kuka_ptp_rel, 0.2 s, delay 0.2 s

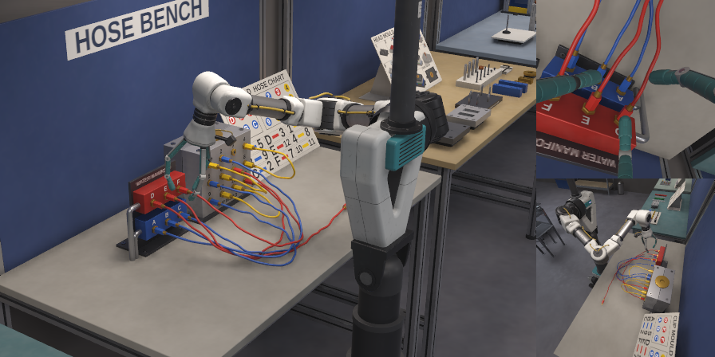R joints 71 26 -66 109 67 -98 -19, 599 -4 196, 21 14 -97, -6 99 13, 59, tips 0 -36 200, 31 18 200, -31 18 200. Torso joints 427. Base. Camera -832 1565 1159, 54 -74 -40, -80 -60 0

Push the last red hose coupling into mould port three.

PTP_REL {A1 1.07, A2 6.49, A3 -1.24, A4 4.77, A5 2.39, A6 0.80, A7 5.54}
GRIP(60.8)
